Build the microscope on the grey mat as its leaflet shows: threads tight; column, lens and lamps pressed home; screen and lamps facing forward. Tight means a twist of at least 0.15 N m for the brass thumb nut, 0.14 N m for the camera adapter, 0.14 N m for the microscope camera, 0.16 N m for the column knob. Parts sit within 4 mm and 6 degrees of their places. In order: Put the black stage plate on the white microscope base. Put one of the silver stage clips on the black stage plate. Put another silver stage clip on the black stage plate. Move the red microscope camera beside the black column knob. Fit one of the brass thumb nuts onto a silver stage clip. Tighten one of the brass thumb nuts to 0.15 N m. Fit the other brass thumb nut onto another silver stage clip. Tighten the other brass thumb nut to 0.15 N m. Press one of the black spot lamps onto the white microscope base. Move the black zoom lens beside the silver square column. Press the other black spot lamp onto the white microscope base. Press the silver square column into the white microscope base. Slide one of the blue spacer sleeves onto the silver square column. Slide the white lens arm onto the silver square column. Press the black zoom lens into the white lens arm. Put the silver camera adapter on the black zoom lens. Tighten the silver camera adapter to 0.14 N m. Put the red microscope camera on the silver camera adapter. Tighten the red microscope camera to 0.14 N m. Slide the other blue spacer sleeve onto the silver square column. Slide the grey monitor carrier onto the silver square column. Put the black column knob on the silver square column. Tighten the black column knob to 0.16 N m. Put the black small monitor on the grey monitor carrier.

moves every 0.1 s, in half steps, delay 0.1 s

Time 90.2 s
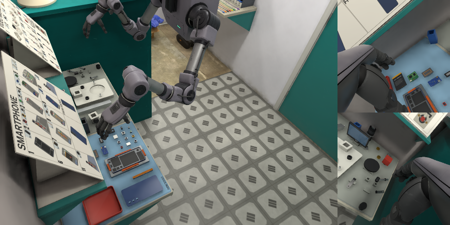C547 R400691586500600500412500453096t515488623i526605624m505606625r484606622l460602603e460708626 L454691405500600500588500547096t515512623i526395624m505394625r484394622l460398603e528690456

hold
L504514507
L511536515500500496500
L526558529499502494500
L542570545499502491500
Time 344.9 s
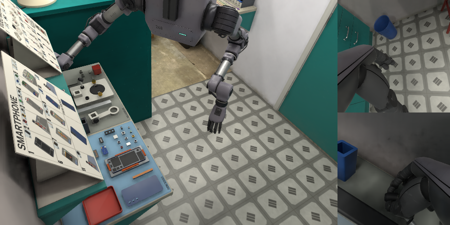C547 R336744501506598484420495441005t514532624i522560625m505544563r488542556l472540551e409671577 L580758473524594525549466580096t515512623i526395624m505394625r484394622l460398603e606669547

R487496517519480526500m500501499r500501500
R488498516521478525500
R487496514522478522500
R489494513522480522500
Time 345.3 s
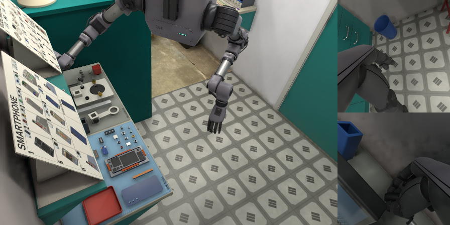C547 R333743505489599499432492427006t514532624i522560625m505545562r488543556l472540551e410671577 L580758473524594525549466580096t515512623i526395624m505394625r484394622l460398603e606669547

R489494513522480522500
R489494513522480522500
R489492513522480522500
R491492512522480522500
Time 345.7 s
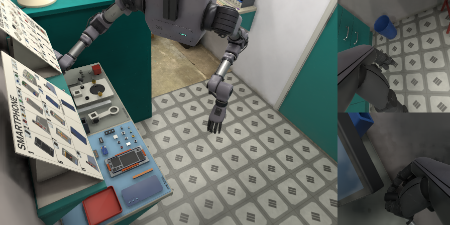C547 R329742509471595512445494416006t514532624i522560625m505545562r488543556l472540551e411671578 L579758473524594525549466580096t515512623i526395624m505394625r484394622l460398603e606669547

R491494512525480523500
R491492512524480521500
R490490510524480521500
R490488510526480522500
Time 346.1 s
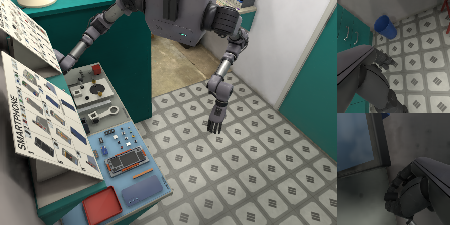C547 R327739512454586523459502409006t514532624i522560625m505545562r488543556l472540551e412672579 L579758473524594525549466580096t515512623i526395624m505394625r484394622l460398603e606669547

R492490509525480520500
R493490508525480520500
R493488511528482521500
R494488510528482521500
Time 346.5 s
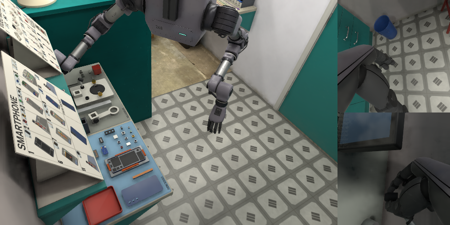C547 R324736514437572531472516405006t514532624i522560625m505545562r488543556l472540551e413673579 L579758473524594525549466580096t515512623i526395624m505394625r484394622l460398603e606669547

R494488510527482519500
R494488510528484516500
R496486509529484518500
R498486508529484518500
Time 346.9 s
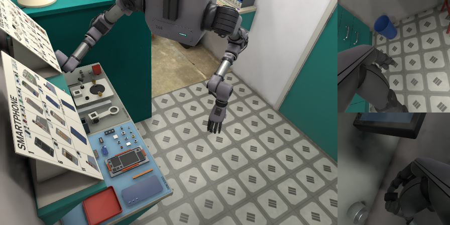C547 R323733517424555535481532407006t514532624i522560625m505545562r488543556l472540551e414674580 L579758473524594525549466580096t515512623i526395624m505394625r484394622l460398603e606669547

R498488513531486517500
R498486513531486517500
R498486513532488516500
R501488513533490513500
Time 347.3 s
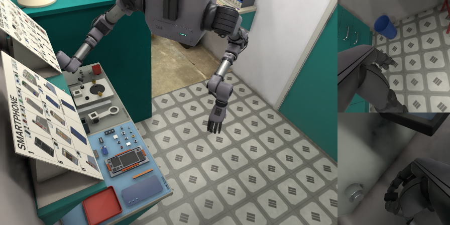C547 R322729520414536537485551416006t514532624i522560625m505545562r488543556l472540551e415675580 L579758473524594525549466580096t515512623i526395624m505394625r484394622l460398603e606669547

R502488515535490512500t505513496l500501500
R504490519536492511500
R506492522537496509500
R508494523537498504500
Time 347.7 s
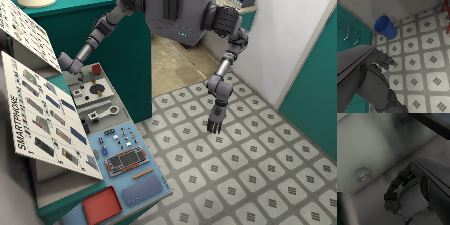C547 R322726524410518539485571431006t516532624i522561626m505545562r488543556l472541551e417677579 L580758473524594525549466580096t515512623i526395624m505394625r484394622l460398603e606669547

R509496525539498503500
R511498528537500500500
R515502530536504495500t502513496
R518506531536504491500t502514496i499485495
